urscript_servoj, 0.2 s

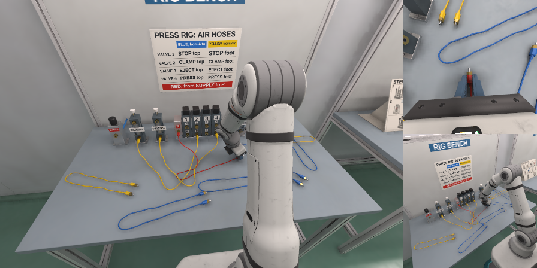R joints 2 27 118 -45 34 106, 552 -104 817, 14 -40 -91, -94 -33 0, 13. Torso joints 390. Base. Head -6 40. Camera 9 141 1431, 76 -8 -64, -10 -99 0
servoj([0.0324, 0.4728, 2.0529, -0.7840, 0.5950, 1.8521])
rq_move(226)
set_torso([0.390])
set_base([0.000, 0.000, 0.0000])
set_head([-0.1030, 0.6968])

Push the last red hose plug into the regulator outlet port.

servoj([0.0341, 0.4232, 2.0454, -0.7307, 0.6323, 1.7765])
rq_move(255)
set_base([0.000, 0.000, 0.0005])
set_head([-0.1019, 0.6976])
